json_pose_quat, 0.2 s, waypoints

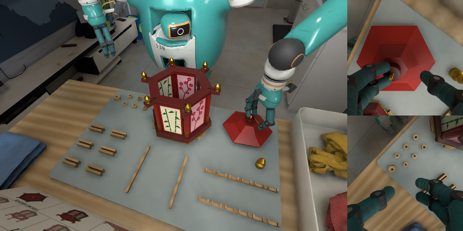R 327 -168 1047, 3 2 -100, 65 76 3, 30, tips 0 -24 145, 12 23 146, -12 23 147. L 349 368 876, 0 -1 -100, 86 50 -1, 42, tips 0 31 146, 12 -30 147, -12 -28 148. Base. Camera 796 265 1340, -62 -27 -74, -33 94 -7
{"right": {"position": [0.327, -0.168, 1.047], "rotation": [0.010, 0.346, 0.938, 0.014], "gripper": 0.030, "thumb": [0.000, -0.024, 0.145], "index": [0.012, 0.023, 0.146], "middle": [-0.012, 0.023, 0.147]}, "left": {"position": [0.349, 0.368, 0.876], "rotation": [0.001, 0.499, 0.867, -0.005], "gripper": 0.042, "thumb": [0.000, 0.031, 0.146], "index": [0.012, -0.030, 0.147], "middle": [-0.012, -0.028, 0.148]}, "base": [0.000, 0.000, 0.000]}

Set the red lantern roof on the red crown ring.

{"right": {"position": [0.326, -0.168, 1.048], "thumb": [0.000, -0.023, 0.145], "middle": [-0.012, 0.024, 0.147]}, "left": {"position": [0.346, 0.367, 0.878], "rotation": [0.000, 0.498, 0.867, 0.002], "gripper": 0.047, "middle": [-0.012, -0.037, 0.151]}, "base": [-0.001, 0.000, 0.000]}
